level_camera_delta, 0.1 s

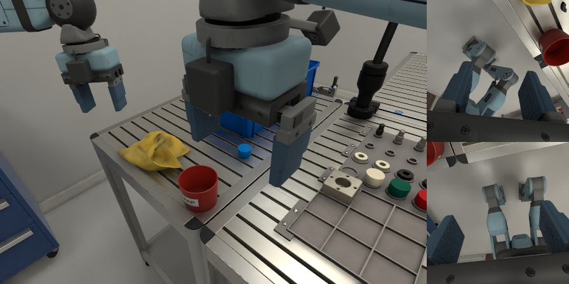R 20 150 202, 0 100 0, 71 0 -71, 94. L -235 215 448, 2 100 -8, 100 -3 -7, 58. Camera 456, -3 59 81, 100 6 0

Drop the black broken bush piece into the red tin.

R500500500 L535537511497474499493
